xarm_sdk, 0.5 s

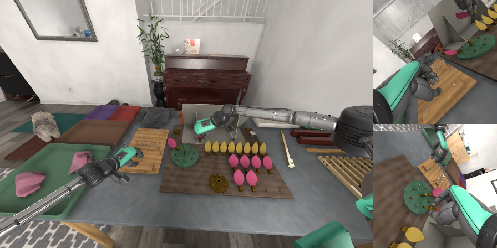R 533 -240 145, 25 -5 -97, 24 97 1, 1, tips 15 35 123, 16 58 126, 7 45 62, -11 43 56, -22 42 51. L 545 74 81, 34 -25 -91, -72 56 -42, 15, tips 15 -31 125, 21 -62 126, 4 -62 126, -12 -62 122, -28 -65 109. Base. Camera 108 -27 592, 76 -25 -60, -30 -95 2
right.set_servo_cartesian([533.5, -240.3, 145.2, 179.3, 14.9, 165.7])
right.set_gripper_position(12)
right.move_thumb(14.7, 34.9, 123.5)
right.move_index(16.5, 57.7, 125.7)
right.move_middle(6.6, 44.9, 62.3)
right.move_ring(-10.6, 42.8, 55.8)
right.move_little(-22.0, 42.1, 51.0)
left.set_servo_cartesian([544.7, 74.2, 80.6, -155.2, 0.4, -127.5])
left.set_gripper_position(137)
left.move_thumb(15.2, -31.5, 124.6)
left.move_index(21.0, -62.0, 125.7)
left.move_middle(4.1, -61.9, 125.5)
left.move_ring(-12.5, -62.3, 121.7)
left.move_little(-27.6, -64.5, 109.1)
base.move(0.0, 0.0, 0.0)

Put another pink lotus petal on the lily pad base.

right.set_servo_cartesian([601.2, -182.7, 104.9, 179.2, 15.0, 167.1])
right.set_gripper_position(4)
right.move_thumb(20.8, 67.6, 106.9)
right.move_index(23.3, 22.7, 106.5)
right.move_middle(6.6, 44.9, 62.2)
right.move_ring(-10.8, 43.0, 55.4)
right.move_little(-21.6, 42.1, 51.2)
left.set_servo_cartesian([544.5, 74.3, 80.5, -155.2, 0.3, -127.5])
left.set_gripper_position(136)
left.move_thumb(15.2, -31.6, 124.6)
left.move_index(21.0, -61.6, 125.7)
left.move_middle(4.1, -62.2, 125.5)
